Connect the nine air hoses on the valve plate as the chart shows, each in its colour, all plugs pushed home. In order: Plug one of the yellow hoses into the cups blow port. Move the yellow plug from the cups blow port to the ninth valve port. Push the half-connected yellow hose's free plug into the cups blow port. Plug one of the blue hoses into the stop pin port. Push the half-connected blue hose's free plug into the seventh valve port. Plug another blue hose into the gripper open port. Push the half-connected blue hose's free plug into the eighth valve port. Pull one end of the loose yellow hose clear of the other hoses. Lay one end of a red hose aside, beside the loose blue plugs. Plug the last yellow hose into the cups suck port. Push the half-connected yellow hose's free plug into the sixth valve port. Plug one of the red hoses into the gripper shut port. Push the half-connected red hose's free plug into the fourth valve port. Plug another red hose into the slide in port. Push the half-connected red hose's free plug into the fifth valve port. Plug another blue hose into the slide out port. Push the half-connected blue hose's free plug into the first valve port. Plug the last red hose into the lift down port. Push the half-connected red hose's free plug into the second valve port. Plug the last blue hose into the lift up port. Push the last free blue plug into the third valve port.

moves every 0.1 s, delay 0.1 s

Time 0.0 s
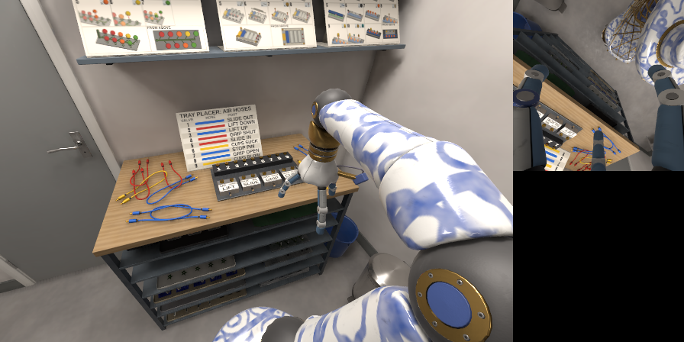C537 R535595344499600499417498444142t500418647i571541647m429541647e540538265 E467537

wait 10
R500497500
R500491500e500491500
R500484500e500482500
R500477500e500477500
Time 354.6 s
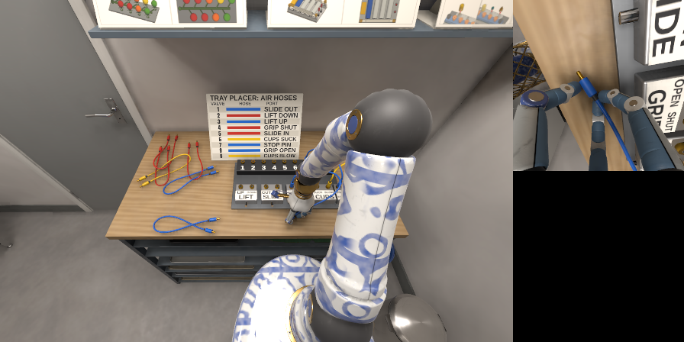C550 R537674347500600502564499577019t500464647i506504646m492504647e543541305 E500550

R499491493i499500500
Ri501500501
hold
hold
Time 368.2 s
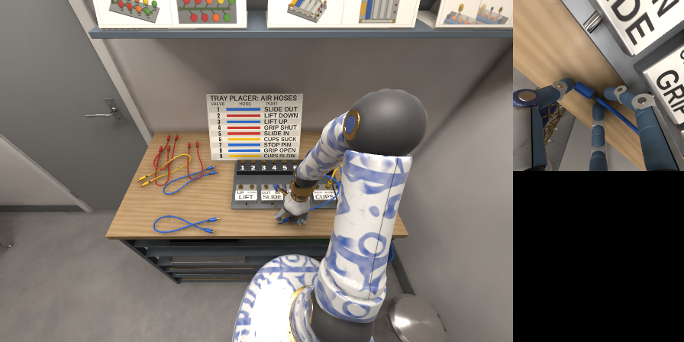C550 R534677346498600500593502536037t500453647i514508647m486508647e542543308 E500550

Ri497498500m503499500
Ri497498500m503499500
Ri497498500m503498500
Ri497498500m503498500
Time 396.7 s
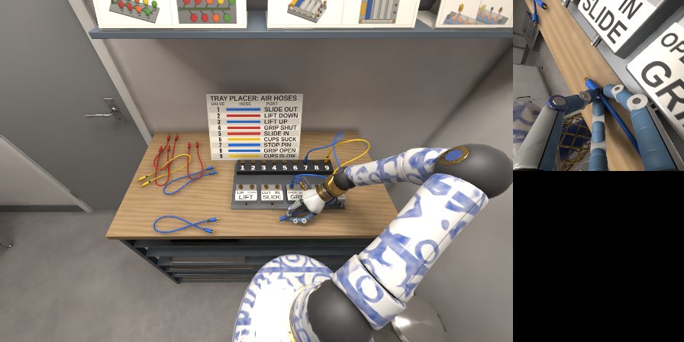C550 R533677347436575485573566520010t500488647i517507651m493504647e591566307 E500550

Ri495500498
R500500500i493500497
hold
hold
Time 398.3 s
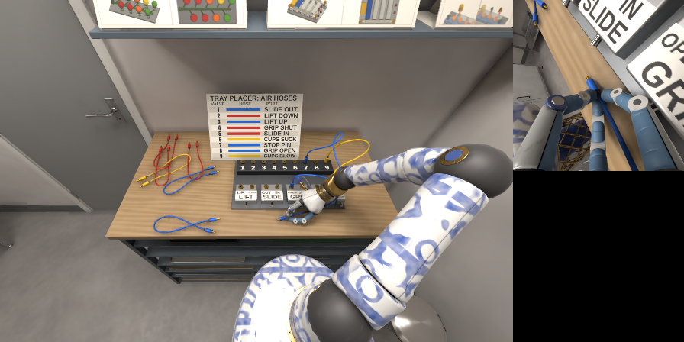C550 R533677347436575485573566520006t500488646i510507647m492504647e591566307 E500550

R500496500
R500491499500500499500t500501501
R500487499
R499486500501500498500
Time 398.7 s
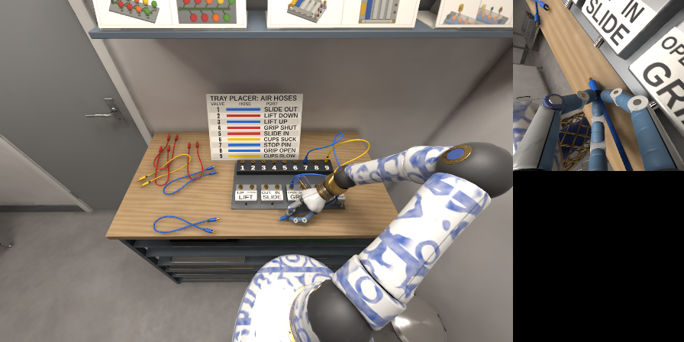C550 R533673346437576485574565520006t500488646i510507646m492504647e589563306 E500550

R499486500501500497500t500500501
R499486499501500497500
R499489499500500498500
hold
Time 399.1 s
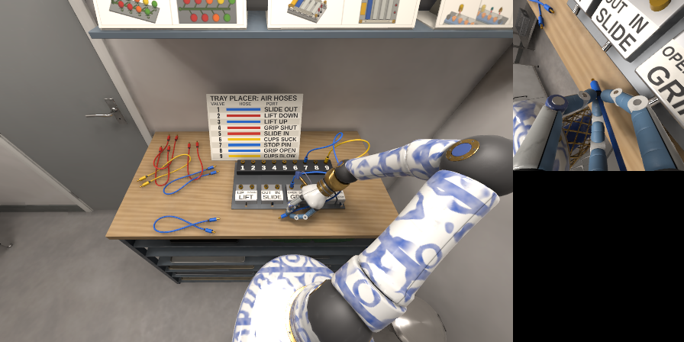C550 R532668346440579486576561521006t500488647i510507646m492504647e585557303 E500550

hold
hold
hold
Rt500502500i499498500
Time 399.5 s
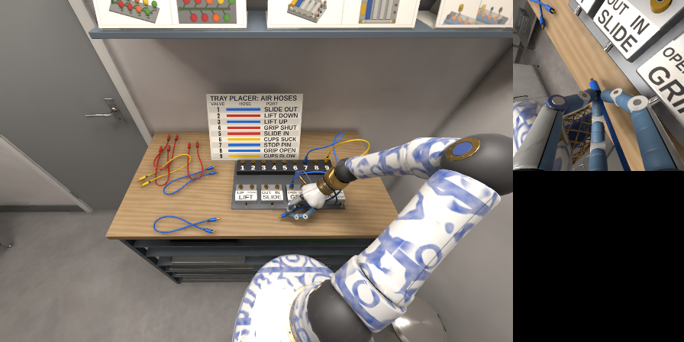C550 R532668346440579486576562521006t500488647i510507646m492504647e585557303 E500550

hold
hold
Rt500502500
Rt500502499
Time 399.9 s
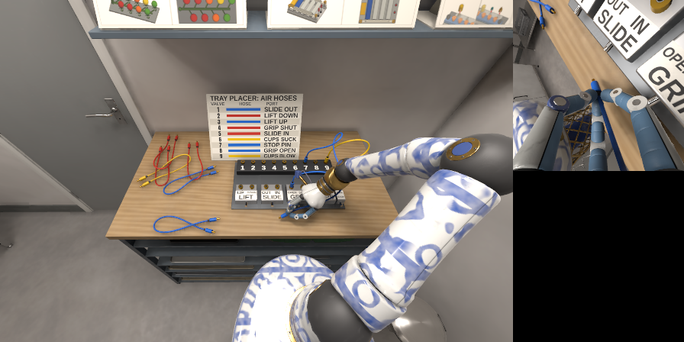C550 R532668346440579486576562521005t500489647i510507647m492504647e585557303 E500550

Rt500503499
Rt500503498
Rt500504498
hold
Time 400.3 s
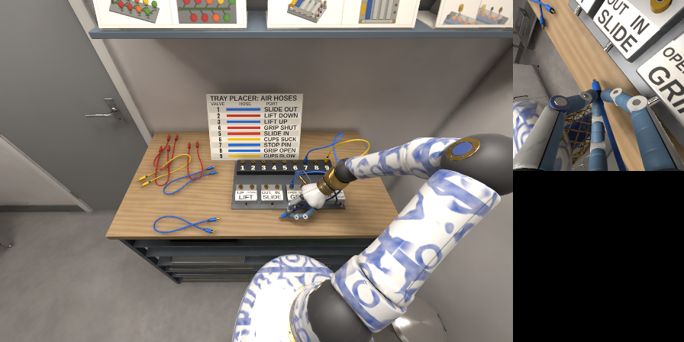C550 R532668346440579486576562521005t500490646i510507647m492504647e585557303 E500550

hold
Ri500499499
Rt500502499i501498499
Ri501497499
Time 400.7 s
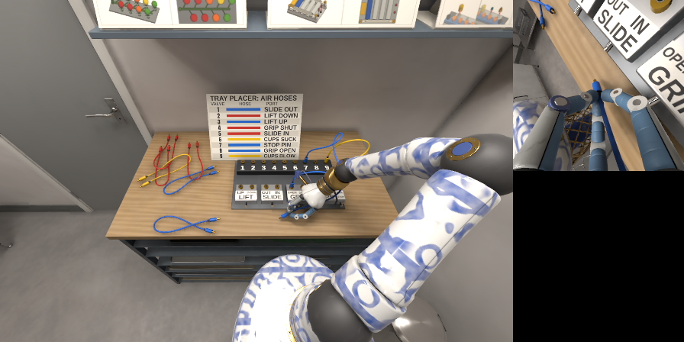C550 R532668346440579486576562521005t500491646i510507647m492504647e585557303 E500550

Rt500501499i500498499
Ri499499500
Rt500499500
hold
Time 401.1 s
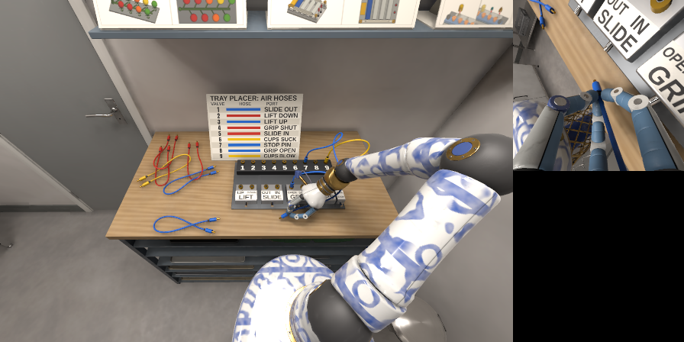C550 R532668346440579486576562521005t500490646i511507647m492504647e585557303 E500550

Rt500499501
hold
hold
R497488500503497493500t500501500
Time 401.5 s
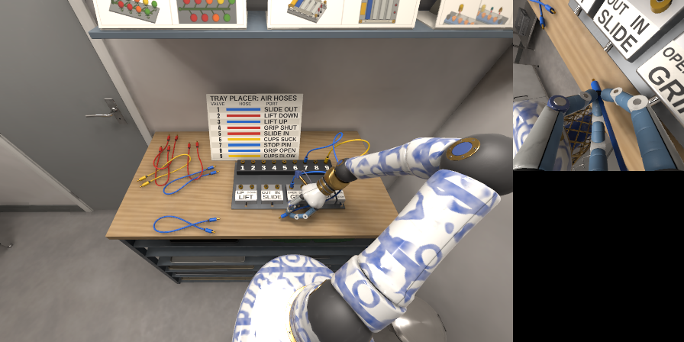C550 R532668346440579486576562521006t500489647i511506647m492504647e585557303 E500550

R493476500505494486500
R489470501506493482500
R489470504505493482500t500501499
R488468510505495482500
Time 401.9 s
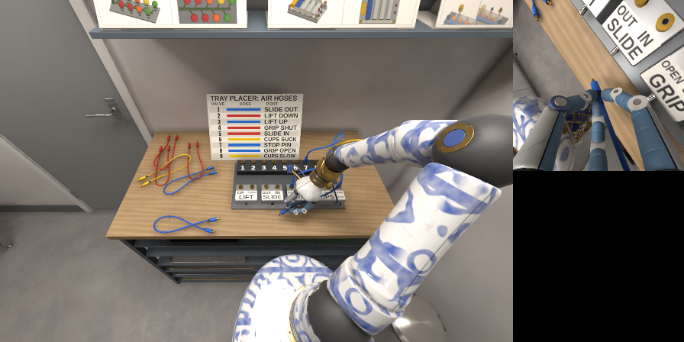C550 R529657347461591488586541532006t500490647i511507647m492504647e567542297 E500550

R484466515505498482500t500502498
R480468520504503484500
R479472524503508486500t500503498
R483478526503513489500t500503499
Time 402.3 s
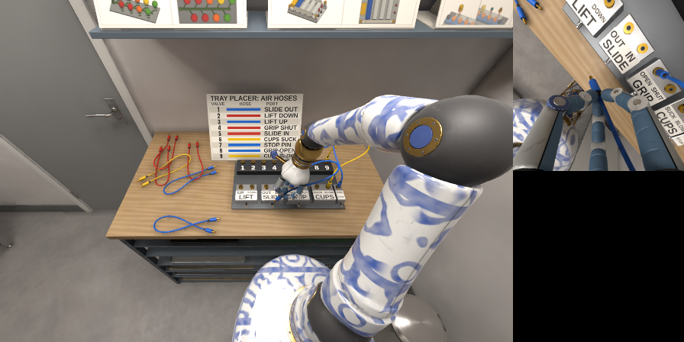C550 R522644355483598495594517530006t500490646i511507647m492505647e550536293 E500550

R487483526502516492500t500503500e490502508
R491487525501518494500t500502501
R495491524501520495500t500502501
R496493523501520496500t500500501
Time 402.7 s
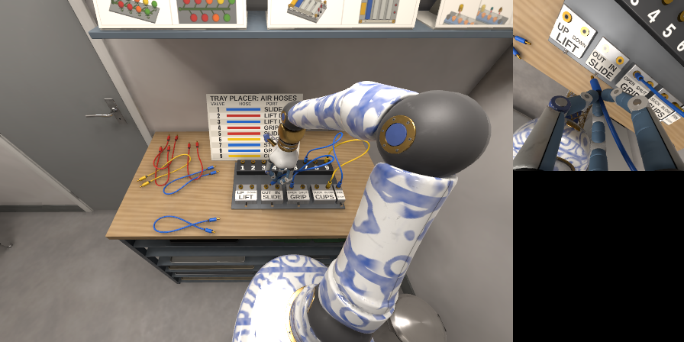C550 R519638366493600499600507505005t500492647i511507647m491505647e546537297 E500550

R496493521501519497500t500499501
R497494518501515498500t500498500
R497495513501511498500t500497499
R498497506501506499500t500496498
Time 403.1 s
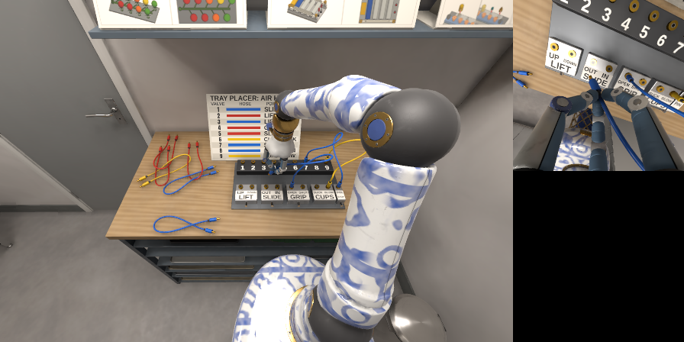C550 R518635373497600501598504483006t500490647i511507648m491505647e544539302 E500550

hold
hold
Rt500502500
Rt500506500
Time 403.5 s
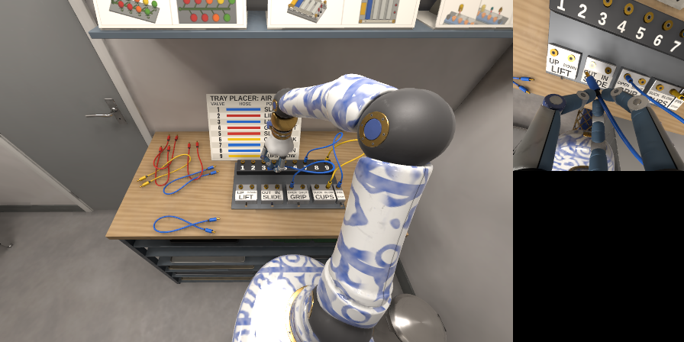C550 R518635374497600502598504481008t500487646i511507648m491504647e544539302 E500550

hold
Rt500506500
Rt500506500
Rt500504500
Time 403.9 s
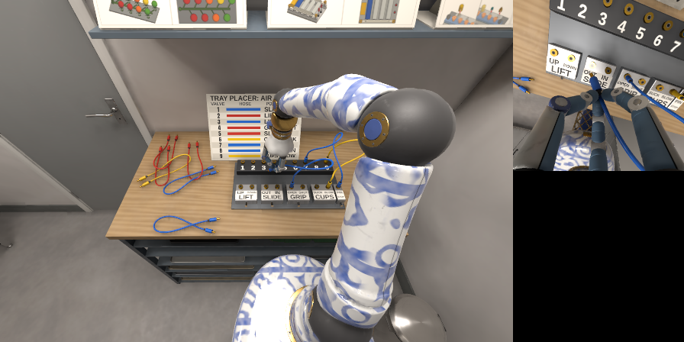C550 R518635374497600502598504481005t500492647i511508648m491505647e544539302 E500550

Rt500502499
Rt500499499i500499499
Rt500497498i495496499
Rt500497498
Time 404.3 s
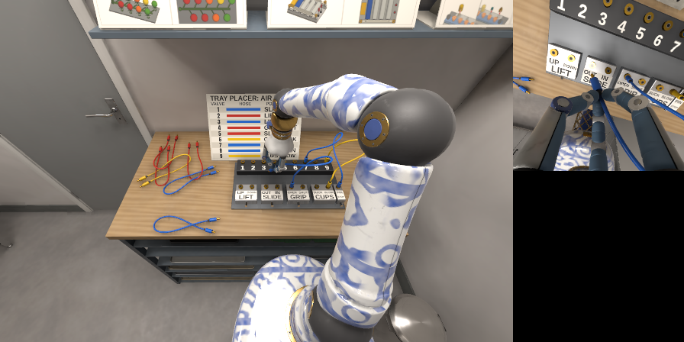C550 R518635374497600502598504481006t500491647i512508648m492505647e544539302 E500550

Rt500497498
Rt500497499
Rt500499501
Rt500503501
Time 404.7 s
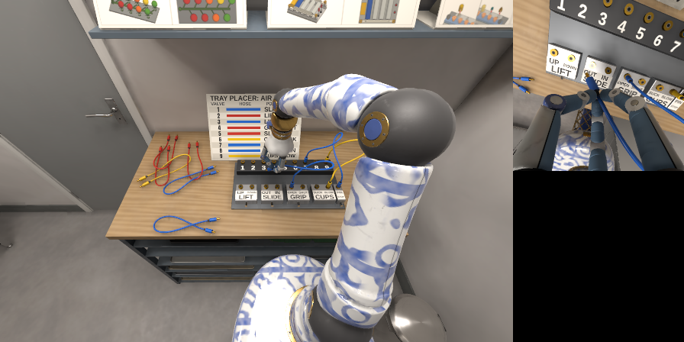C550 R518635374497600502598504481007t500487645i509506648m490504648e544539302 E500550

Rt500506501
hold
Rt500506500
hold
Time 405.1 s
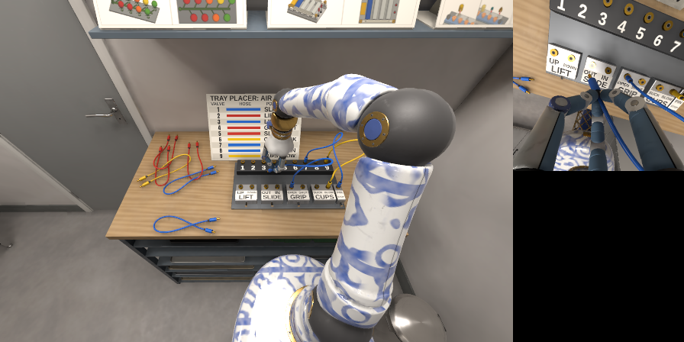C550 R518635374497600502598504481005t500491647i509507648m490504648e544539302 E500550

Rt500504499
Rt500502498
Rt500498498
Rt500497498
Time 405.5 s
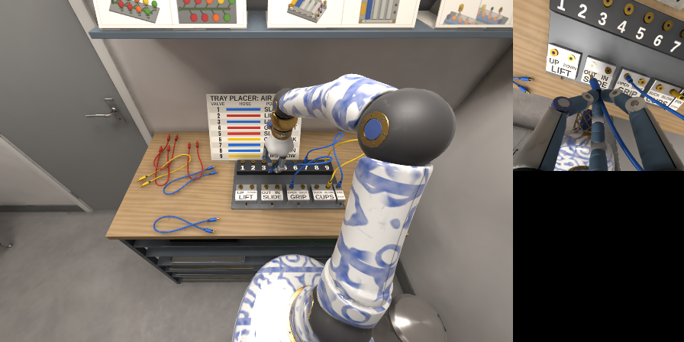C550 R518635374497600502598504481005t500491647i509507648m490505648e544539302 E500550

Rt500497498
Rt500498498
Rt500499500
Rt500501501
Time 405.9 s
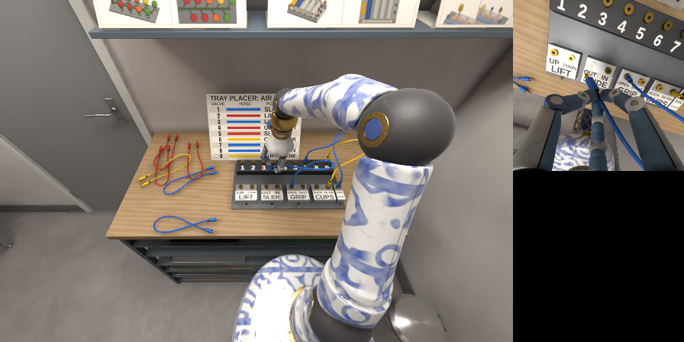C550 R518635374497600502598504481007t500488645i509506648m490504648e544539302 E500550

Rt500506501
hold
Rt500506500
Rt500505500
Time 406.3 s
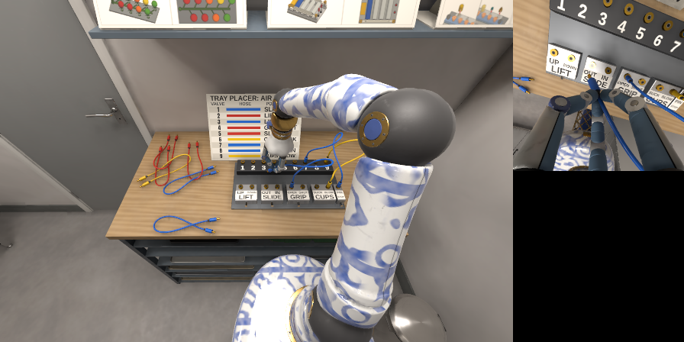C550 R518635374497600502598504481005t500491647i509507648m490504648e544539302 E500550

Rt500504499
Rt500502498
Rt500499497
Rt500497498
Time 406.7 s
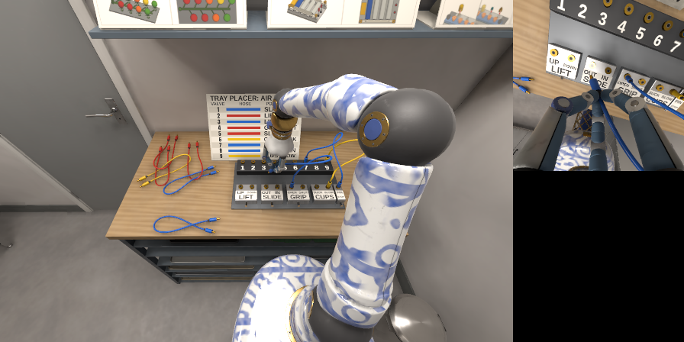C550 R518635374497600502598504481005t500491647i509507648m490505648e544539302 E500550

Rt500497498
Rt500497499
Rt500498501
Rt500501502
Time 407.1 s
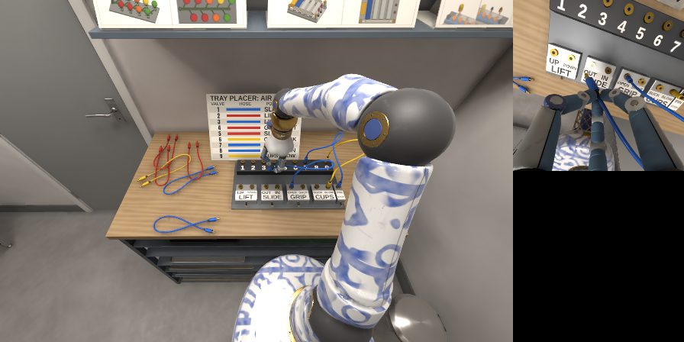C550 R518635374497600502598504481007t500488645i509506648m490504648e544539302 E500550

Rt500506501
hold
Rt500506500
Rt500506499
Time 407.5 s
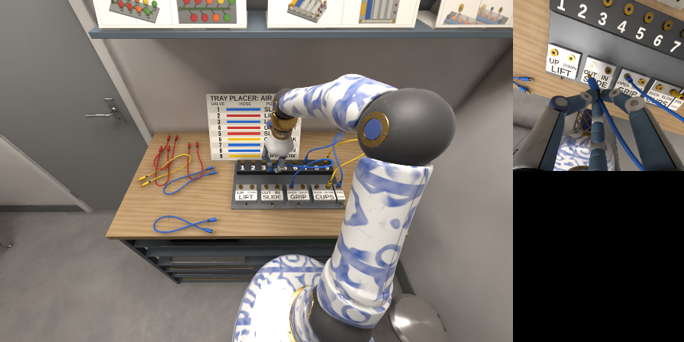C550 R518635374497600502598504481005t500490648i509507648m490504648e544539302 E500550

Rt500505498
Rt500504496
Rt500498498
Rt500497498
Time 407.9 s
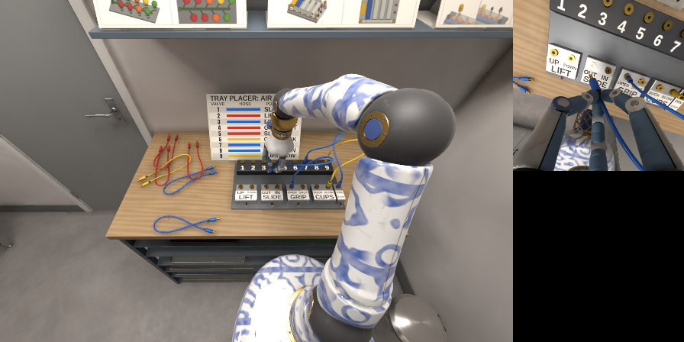C550 R518635374497600502598504481005t500491646i509507648m490505648e544539302 E500550

Rt500496498
Rt500497499
Rt500498501
Rt500502502
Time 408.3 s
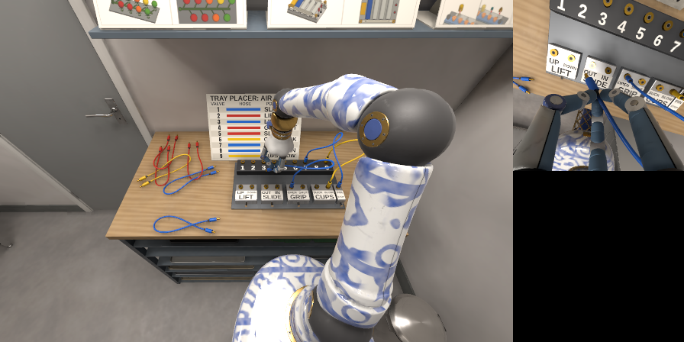C550 R518635374497600502598504481007t500487645i509506648m490504648e544539302 E500550

Rt500505501
Rt500505501
Rt500506500
Rt500506499
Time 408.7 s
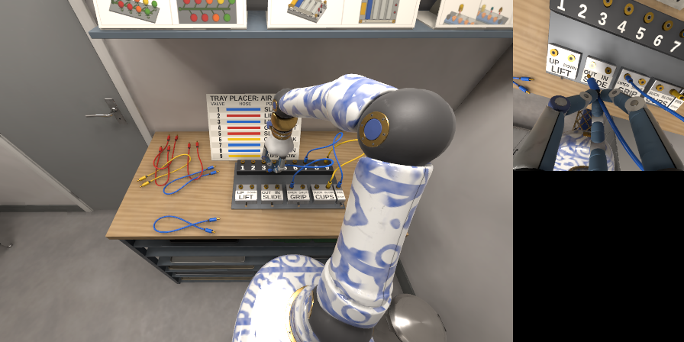C550 R518635374497600502598504481005t500491648i509507648m490504648e544539302 E500550

hold
Rt500503497
Rt500499498
Rt500497498
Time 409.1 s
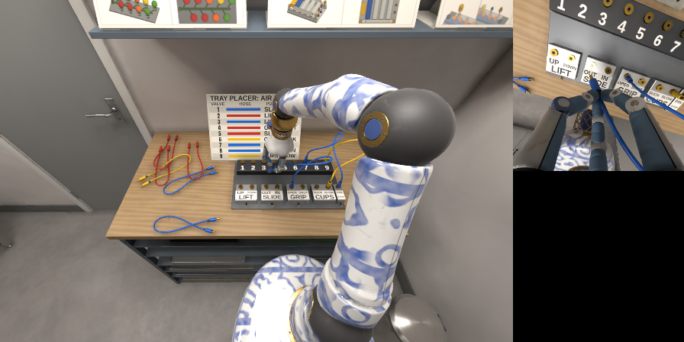C550 R518635374497600502598504481005t500491647i509507648m490505648e544539302 E500550

Rt500497498
R502500503500503500500t500497498
R505500510500511500500t500499499
R507500516500517500500t500501501
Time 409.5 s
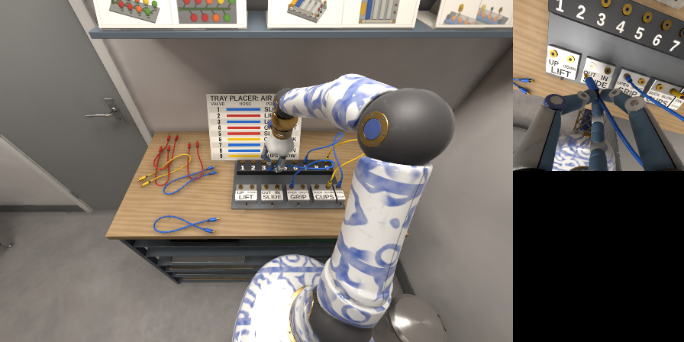C550 R519635375497600502597504475007t500487645i509506648m490504648e544539303 E500550

R498500495500494500500t500506501
Rt500505501
Rt500505500
Rt500505500
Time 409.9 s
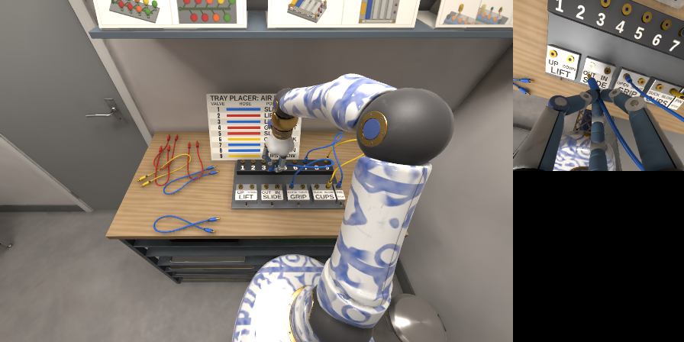C550 R518635374497600502598504480005t500491647i509506648m490504648e544539302 E500550

R500500501
R502499507500507500500t500503499
R507499522499522500500t500501498
R512500531499530500500t500497498
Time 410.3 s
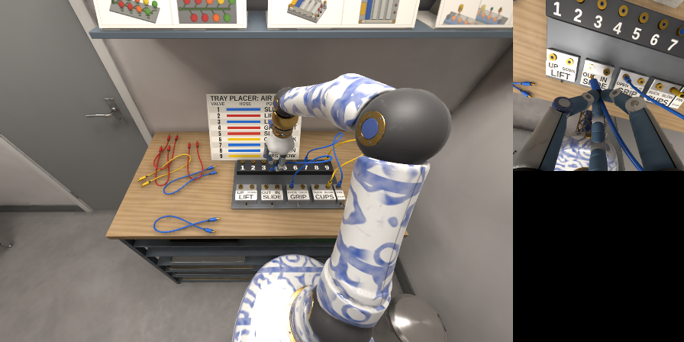C550 R520635378497600502594503466005t500492647i509507649m490505648e544541305 E500550

R512500527500527500500t500497498
R511499521500523500500t500497498
R512498520500521500500t500498499
R514498522501520499500t500499500
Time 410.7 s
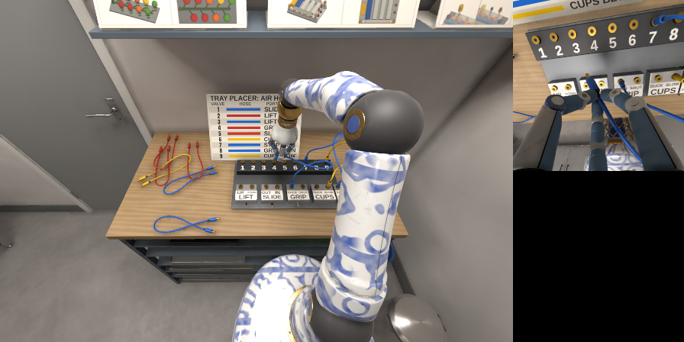C550 R525635388497600502576503435007t500488645i510506648m490504648e543545311 E500550

R497500496500496500500t500503501
R491501486t500506500
Rt500505501
Rt500506500
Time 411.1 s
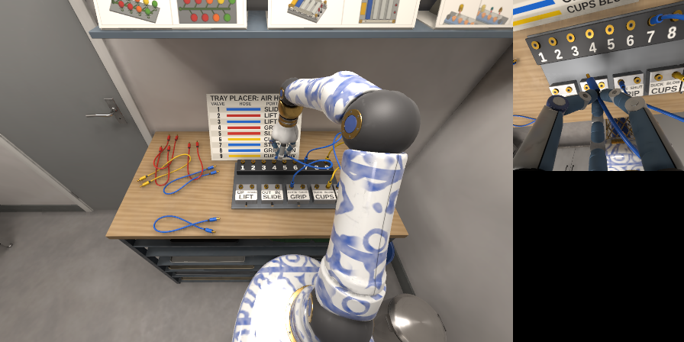C550 R524635387497600502578503437005t500490647i509506648m490504648e543544311 E500550

Rt500505500
R501499500t500503499
R505498506501505500500t500501499
R509498514501511499500t500499498
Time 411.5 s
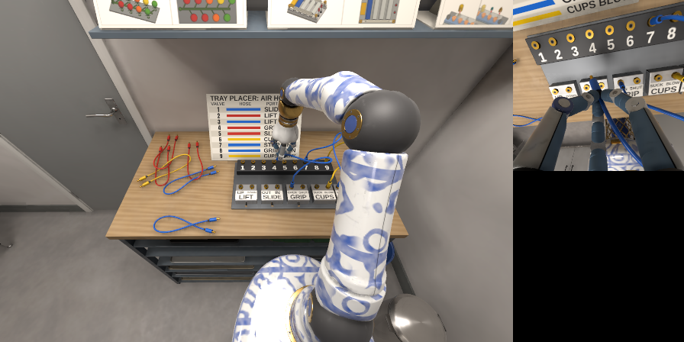C550 R525634388497600502576503435005t500492647i509507649m490505648e543545311 E500550

R513498519501516499500t500497498
R516498521500519500500t500497498
R520498521500520500500t500497498
R523498521500519500500t500498500
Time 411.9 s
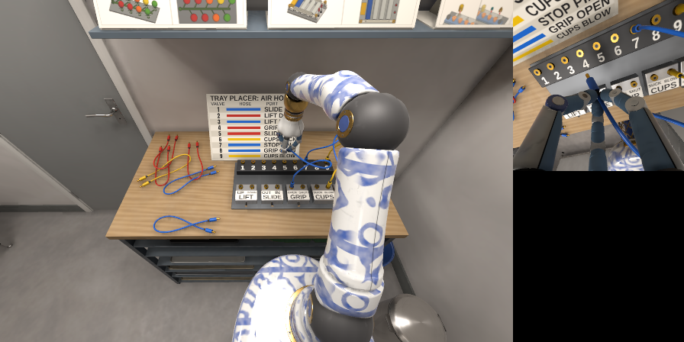C550 R532634396498600503557503418006t500488645i510506648m490504648e543549316 E500550

R524499522500520499500t500500501
R494500494500495500500t500506500
Rt500505501
Rt500505500
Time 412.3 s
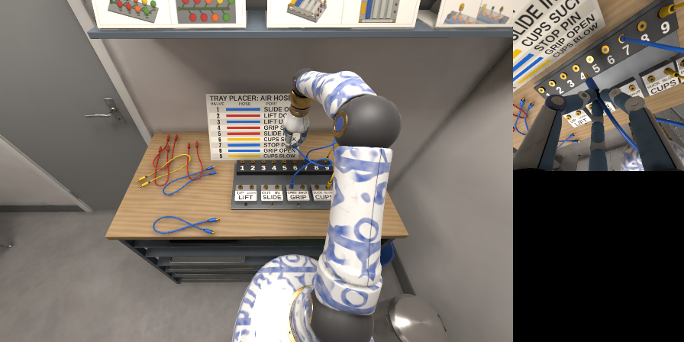C550 R533633397498600503555503416005t500490646i509506648m490504648e543549317 E500550

R501500501t500506500
Rt500504500
R501500501500501500500t500503500
R505499505501505500500t500500499
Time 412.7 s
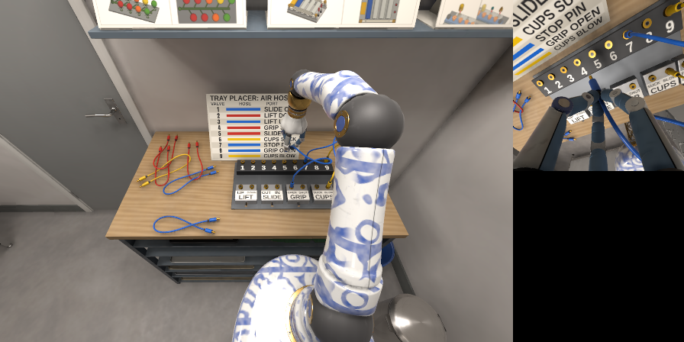C550 R533634397498600503554503416004t500493647i509507649m490505648e543549317 E500550

R511500512501510499500t500497498
R518501518500515499500
R523501521500518500500t500497498
R530501521499519500500t500497499
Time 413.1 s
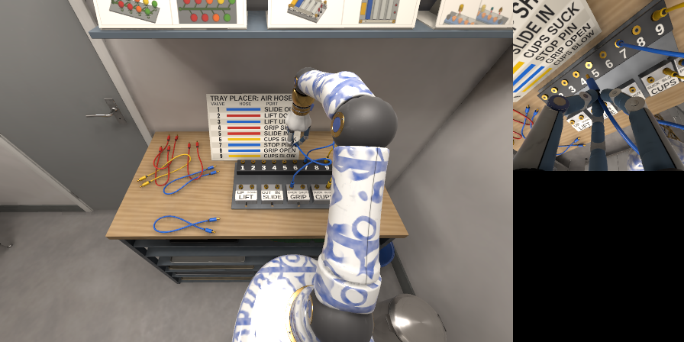C550 R540634403499600503537503407006t500489646i510506648m490504648e544554321 E500550

R536501518499518500500t500498500
R540502515498516499500t500501502
R488499495500495500500t500506500
Rt500506500
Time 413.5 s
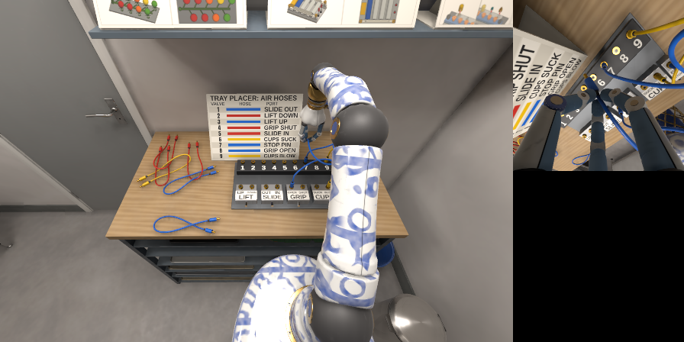C550 R548635407499600501523501403006t500488647i510506648m490504648e545559325 E500550

Rt500506500
R501500500t500506500
Rt500505499
Rt500503498
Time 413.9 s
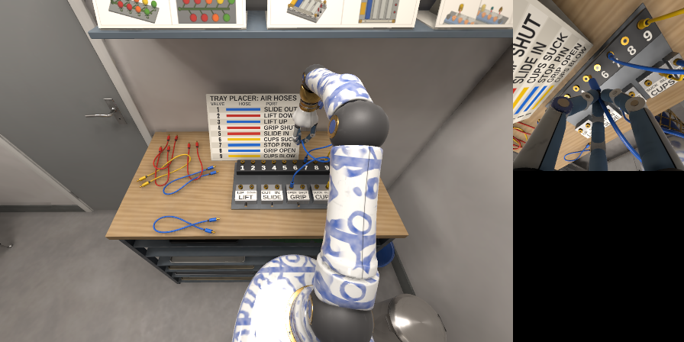C550 R544634406499600502528502404005t500492648i509507649m490505648e544556324 E500550

Rt500500497
Rt500497498
Rt500497498
Rt500497498
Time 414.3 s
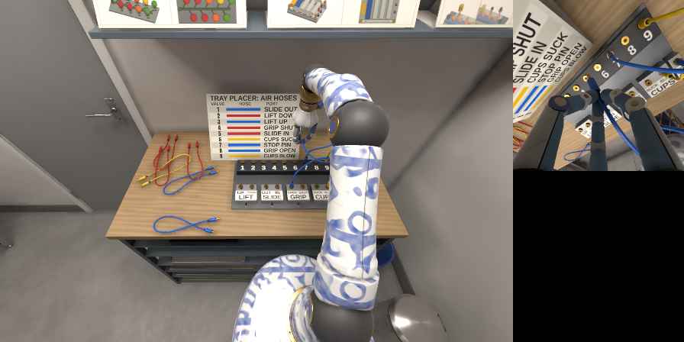C550 R544634406500600502528502404006t500489646i510507648m490504648e544556324 E500550

R502500501t500498499
R515502507497503500500t500500501
R499500499500500500500t500506500
Rt500505501
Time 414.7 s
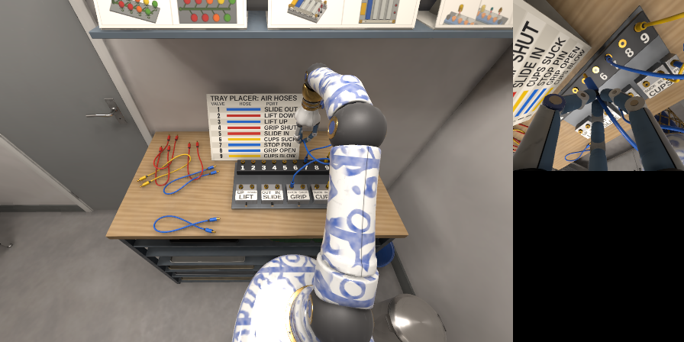C550 R546635406499600501527501404007t500488646i510506648m490504648e544558325 E500550

R492497495t500505501
Rt500506500
Rt500504500
R503500501499501500500
